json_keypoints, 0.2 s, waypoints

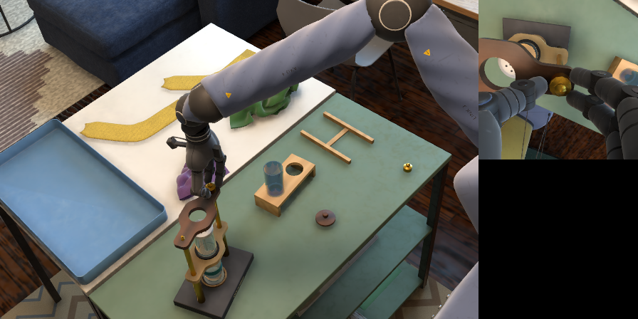R 762 194 336, 0 1 -100, 57 -82 0, 24, tips 0 -24 176, 15 23 178, -15 21 178. Camera -234 614 1576, 60 -31 -73, -56 -82 -11
{"arm": {"points": [762.0, 193.1, 455.9, 749.7, 211.6, 335.9, 774.8, 175.9, 335.8], "thumb": [0.0, -24.3, 176.1], "index": [15.2, 22.7, 177.8], "middle": [-15.2, 21.1, 178.2]}}

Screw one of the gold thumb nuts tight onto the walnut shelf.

{"arm": {"points": [763.1, 193.3, 455.4, 756.5, 203.5, 335.4, 770.0, 184.0, 335.4], "thumb": [0.0, -19.8, 175.7], "index": [15.2, 14.7, 177.3], "middle": [-15.2, 16.8, 177.2]}}
